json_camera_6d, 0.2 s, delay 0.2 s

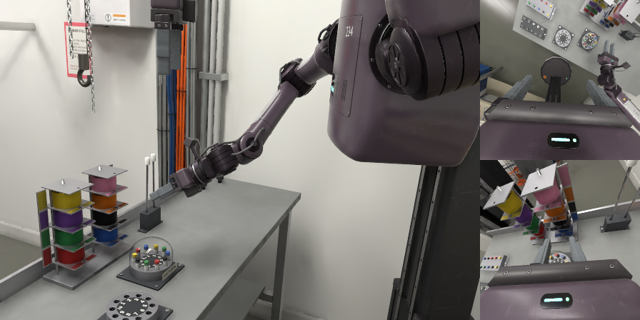R -220 95 1122, -85 46 25, 28 -1 96, 36. L -127 -172 752, -5 96 29, 1 -29 96, 110. Base. Camera 1424, 6 -96 -29
{"right": {"position": [-0.220, 0.095, 1.122], "rotation": [-0.443, -0.888, 0.121, 0.275, -0.007, 0.961], "gripper": 0.036}, "left": {"position": [-0.127, -0.172, 0.752], "rotation": [-0.999, -0.053, -0.007, 0.009, -0.287, 0.958], "gripper": 0.110}, "base": [0.000, 0.000, 0.000]}

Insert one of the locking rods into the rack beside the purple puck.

{"right": {"position": [-0.200, 0.033, 1.185], "rotation": [-0.291, -0.654, 0.699, 0.492, 0.524, 0.695], "gripper": 0.036}, "left": {"position": [-0.128, -0.172, 0.752], "rotation": [-0.999, -0.054, -0.007, 0.009, -0.287, 0.958], "gripper": 0.110}, "base": [0.000, 0.000, 0.000]}
